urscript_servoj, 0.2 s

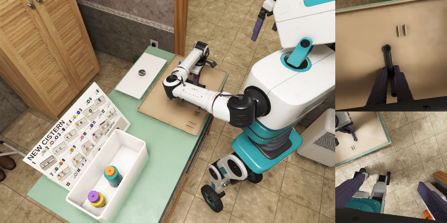R joints 122 48 -84 115 123 -107 73, 335 -191 1179, 0 0 -100, 0 -100 0, 128. L joints 70 19 -84 83 -109 87 -85, 481 63 838, 0 0 -100, -52 86 0, 16. Torso joints 398. Base. Camera -174 673 1849, 47 -29 -83, -54 -84 0
servoj([2.1292, 0.8381, -1.4655, 2.0087, 2.1503, -1.8600, 1.2778]) # right
rq_move(0) # right
servoj([1.2132, 0.3269, -1.4639, 1.4470, -1.9026, 1.5210, -1.4896]) # left
rq_move(223) # left
set_torso([0.398])
set_base([0.000, 0.000, 0.0000])

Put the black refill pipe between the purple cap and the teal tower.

rq_move(255) # left
set_base([0.000, 0.000, -0.0002])
